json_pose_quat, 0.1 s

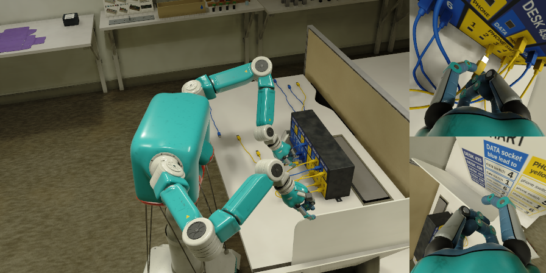R 531 -336 1024, 64 0 -77, -77 0 -64, 0, tips 0 18 96, 19 0 123, 0 -16 69, -18 0 123. L 498 177 805, 62 7 -78, 78 10 62, 0, tips 0 -18 96, 11 0 121, 0 16 67, -13 0 121. Base. Camera 394 -1317 2014, -16 80 -58, 99 14 -7
{"right": {"position": [0.531, -0.336, 1.024], "rotation": [0.240, -0.664, 0.665, -0.243], "gripper": 0.000, "thumb": [0.000, 0.018, 0.096], "index": [0.019, 0.000, 0.123], "middle": [0.000, -0.016, 0.069], "ring": [-0.018, 0.000, 0.123]}, "left": {"position": [0.498, 0.177, 0.805], "rotation": [0.223, 0.625, 0.708, 0.243], "gripper": 0.000, "thumb": [0.000, -0.018, 0.096], "index": [0.011, 0.000, 0.121], "middle": [0.000, 0.016, 0.067], "ring": [-0.013, 0.000, 0.121]}, "base": [0.000, 0.000, 0.000]}

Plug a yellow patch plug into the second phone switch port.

{"right": {"thumb": [0.000, 0.024, 0.085], "index": [0.018, 0.000, 0.123], "middle": [0.000, -0.016, 0.076]}, "left": {"position": [0.520, 0.185, 0.771], "rotation": [0.208, 0.595, 0.737, 0.244], "thumb": [0.000, -0.023, 0.085], "index": [-0.002, 0.000, 0.113], "middle": [0.000, 0.016, 0.076], "ring": [0.001, 0.000, 0.113]}}
